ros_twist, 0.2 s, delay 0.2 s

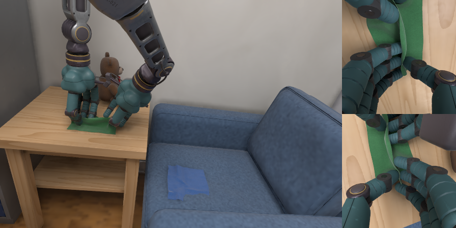R 393 583 646, -44 30 -85, 21 95 23, 0, tips 0 -14 232, 37 1 233, 0 14 235, -37 1 233. L 253 595 628, 0 0 -100, -17 -99 0, 0, tips 0 24 229, 37 0 232, 0 -5 233, -37 0 232. Camera 517 -210 1128, 12 87 -47, 99 -5 15

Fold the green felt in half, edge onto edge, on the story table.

right_twist: {linear: {x: 0.000, y: 0.000, z: 0.000}, angular: {x: 0.00, y: 0.00, z: 0.00}}
right_gripper: {position: 0.000}
right_thumb: {thumb_x: 0.000, thumb_y: 0.000, thumb_z: 0.000}
right_index: {index_x: 0.000, index_y: 0.000, index_z: 0.000}
right_middle: {middle_x: 0.000, middle_y: 0.000, middle_z: 0.000}
right_ring: {ring_x: 0.000, ring_y: 0.000, ring_z: 0.000}
left_twist: {linear: {x: -0.001, y: -0.001, z: 0.012}, angular: {x: 0.00, y: 0.00, z: 0.00}}
left_gripper: {position: 0.000}
left_thumb: {thumb_x: 0.000, thumb_y: 0.006, thumb_z: 0.005}
left_index: {index_x: 0.000, index_y: -0.007, index_z: 0.005}
left_middle: {middle_x: 0.000, middle_y: 0.000, middle_z: 0.000}
left_ring: {ring_x: 0.000, ring_y: -0.001, ring_z: 0.005}
